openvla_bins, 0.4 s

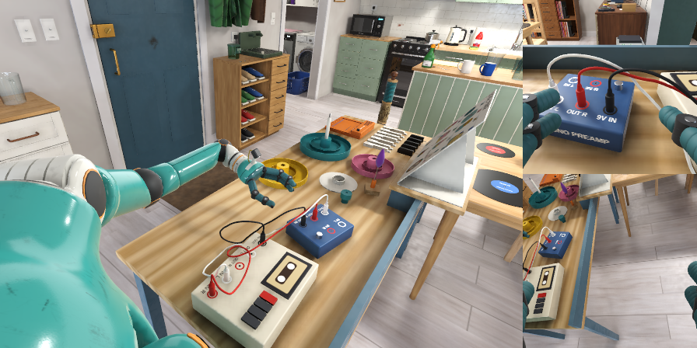R 244 139 126, 32 13 94, 80 50 -34, 126, tips 0 -75 146, 12 74 147, -12 74 147. L 55 57 845, 76 56 -33, -61 44 -66, 84, tips 0 51 146, 12 -50 147, -12 -50 147. Base. Camera 607, 4 -85 -52

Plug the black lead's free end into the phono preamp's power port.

128 128 128 128 128 128 255 128 128 128 128 128 128 128 128 128 109 76 114 165 103 170 173 128 128 128 128 128 128 128 128 128 128 128 128
